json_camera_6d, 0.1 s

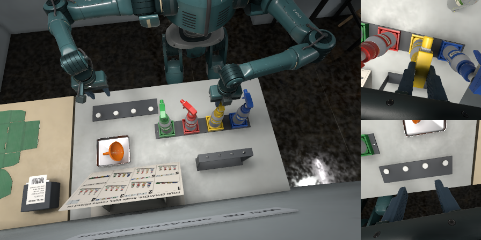R -316 -101 834, 2 34 94, -98 20 -6, 50. L 165 -68 863, 2 34 94, 99 -11 2, 21. Base. Camera 1021, -1 -34 -94
{"right": {"position": [-0.316, -0.101, 0.834], "rotation": [0.208, 0.919, -0.336, -0.978, 0.201, -0.056], "gripper": 0.050}, "left": {"position": [0.165, -0.068, 0.863], "rotation": [-0.112, -0.933, 0.342, 0.994, -0.112, 0.021], "gripper": 0.021}, "base": [0.000, 0.000, 0.000]}

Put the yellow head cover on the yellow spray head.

{"right": {"position": [-0.316, -0.101, 0.834], "rotation": [0.208, 0.919, -0.336, -0.978, 0.201, -0.056], "gripper": 0.050}, "left": {"position": [0.165, -0.067, 0.866], "rotation": [-0.112, -0.933, 0.342, 0.994, -0.111, 0.021], "gripper": 0.000}, "base": [0.000, 0.000, 0.000]}
